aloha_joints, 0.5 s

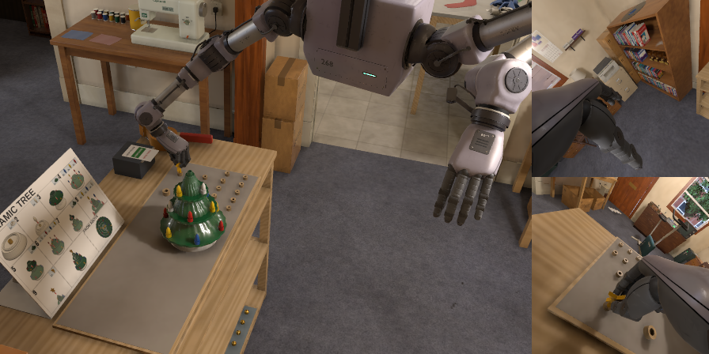R joints -20 52 57 91 -83 -147, 101 -591 927, -1 0 -100, -27 96 0, 8, tips 15 34 124, 21 57 126, 5 58 125, -11 40 66, -27 37 60. L joints -5 128 127 86 -36 55, 488 386 1466, 0 0 -100, -100 0 0, 96, tips 15 12 123, 26 -105 124, 5 -106 125, -16 -106 122, -40 -102 103. Torso joints 802. Base. Camera 1349 475 2083, -70 -39 -60, -51 86 4
[-0.087, 2.242, 2.222, 1.503, -0.622, 0.952, 1.00, 0.015, 0.012, 0.123, 0.026, -0.105, 0.124, 0.005, -0.106, 0.125, -0.016, -0.106, 0.122, -0.040, -0.102, 0.103, -0.341, 0.909, 1.000, 1.595, -1.457, -2.563, 0.08, 0.015, 0.034, 0.124, 0.021, 0.057, 0.126, 0.005, 0.058, 0.125, -0.011, 0.040, 0.066, -0.027, 0.037, 0.060, 0.802, 0.000, 0.000, 0.000]

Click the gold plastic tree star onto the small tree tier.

[-0.087, 2.242, 2.222, 1.503, -0.622, 0.952, 1.00, 0.015, 0.012, 0.123, 0.026, -0.105, 0.124, 0.005, -0.106, 0.125, -0.016, -0.106, 0.122, -0.040, -0.102, 0.103, -0.375, 0.933, 1.040, 1.627, -1.446, -2.544, 0.00, 0.017, 0.050, 0.119, 0.020, 0.047, 0.123, 0.005, 0.050, 0.122, -0.011, 0.040, 0.064, -0.027, 0.037, 0.058, 0.802, 0.000, 0.000, 0.000]
